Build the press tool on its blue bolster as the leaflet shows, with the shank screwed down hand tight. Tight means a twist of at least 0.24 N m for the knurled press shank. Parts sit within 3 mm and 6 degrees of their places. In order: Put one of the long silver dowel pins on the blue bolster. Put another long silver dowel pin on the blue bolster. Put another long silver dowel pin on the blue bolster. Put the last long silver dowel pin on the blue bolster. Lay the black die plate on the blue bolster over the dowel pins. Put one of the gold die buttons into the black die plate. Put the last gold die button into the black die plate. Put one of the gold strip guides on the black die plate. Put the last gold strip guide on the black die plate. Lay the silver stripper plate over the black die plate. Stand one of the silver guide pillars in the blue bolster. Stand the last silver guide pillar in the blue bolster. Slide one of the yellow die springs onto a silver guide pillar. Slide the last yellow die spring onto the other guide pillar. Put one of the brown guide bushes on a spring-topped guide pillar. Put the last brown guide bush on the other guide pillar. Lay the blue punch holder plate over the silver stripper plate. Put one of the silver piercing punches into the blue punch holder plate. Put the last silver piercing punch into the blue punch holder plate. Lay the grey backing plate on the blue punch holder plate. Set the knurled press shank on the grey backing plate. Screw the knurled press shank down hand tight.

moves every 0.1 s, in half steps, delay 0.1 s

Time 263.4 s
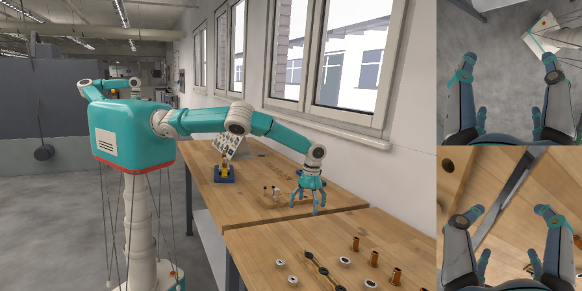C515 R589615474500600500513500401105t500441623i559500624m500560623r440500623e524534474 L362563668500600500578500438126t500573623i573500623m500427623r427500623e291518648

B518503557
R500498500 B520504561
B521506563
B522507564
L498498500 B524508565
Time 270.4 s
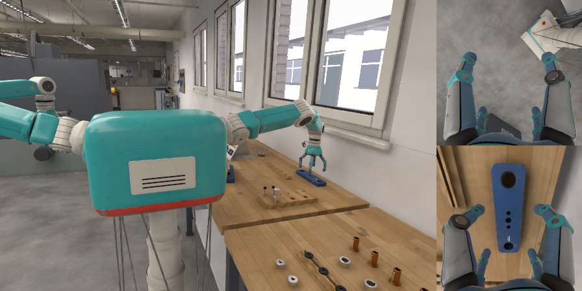C515 R625616569500600499588500452105t500441623i560500624m500560623r440500623e585535515 L332563495500600500596500530126t500573623i573500623m500427623r427500623e309518426

hold
hold
R502498498
R503498496
hold
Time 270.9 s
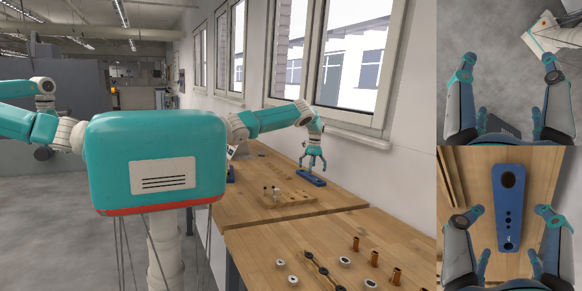C515 R626616569500600499588500452105t500441623i560500624m500560623r440500623e585535514 L332563495500600500596500530126t500573623i573500623m500427623r427500623e309518426

hold
L500498500
R500500500
R498512502502500500500
R498524502
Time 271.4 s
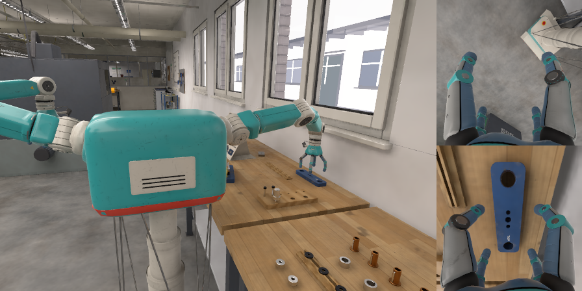C515 R626616569500600500588500452105t500441623i560500624m500560623r440500623e586535515 L332563495500600500596500530126t500573623i573500623m500427623r427500623e309518427

R498532502502500500500
R497536504
R498534502
R500526500
R500520500
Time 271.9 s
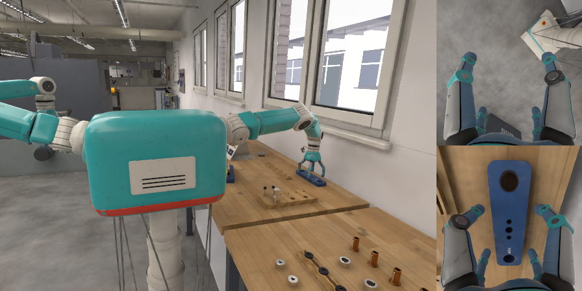C515 R625625569500600501588501452105t500441623i560500624m500560623r440500623e585541517 L332563495500600499596500530126t500573623i573500623m500427623r427500623e309518427

R500516500
hold
R500500498
Rt500505500i497500500m500496500r504500500
Rt500506500i496500500m500495500r505500500
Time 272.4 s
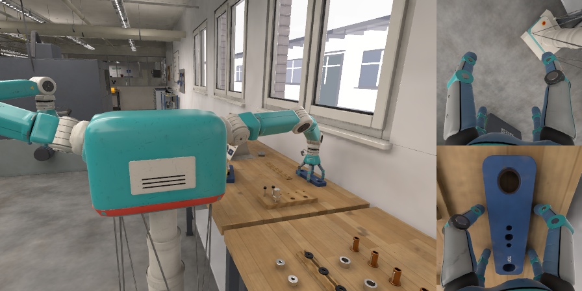C515 R625628569500600501588501452104t500442623i559500624m500559623r441500623e585542517 L332563495500600500596500530126t500573623i573500623m500427623r427500623e309518427

Rm500495500r505500500
Rt500502500i496500500m500495500r505500500
Ri496500500m500495500r505500500
Rt500501500i496500500m500495500r505500500
Rt500502500i496500500m500495500r505500500
